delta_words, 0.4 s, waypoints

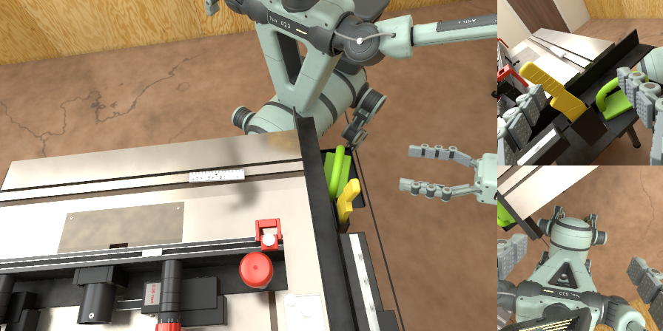R -153 343 569, 0 100 0, -74 0 67, 116. L 252 572 312, -88 26 39, 45 24 86, 89. Camera 723, -10 86 51, 99 12 0

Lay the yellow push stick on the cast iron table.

R right 0 L left 14 down 22 near 18 tipaway 16 ccw 17 tipleft 5 close 3
